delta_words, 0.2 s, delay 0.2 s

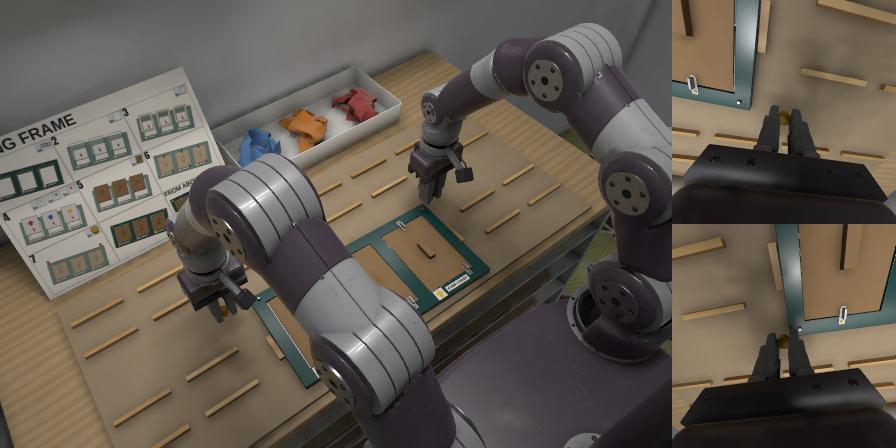R 178 793 720, 1 100 0, -81 1 -58, 17. L -210 793 454, -1 100 -1, -81 -1 -58, 17. Base. Camera 849, -1 78 63, 100 2 0

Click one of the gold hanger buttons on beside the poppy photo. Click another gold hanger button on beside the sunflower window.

R left 17 down 1 near 17 tipaway 0 close 17 L right 53 down 1 away 34 tipaway 0 close 17 B500500500
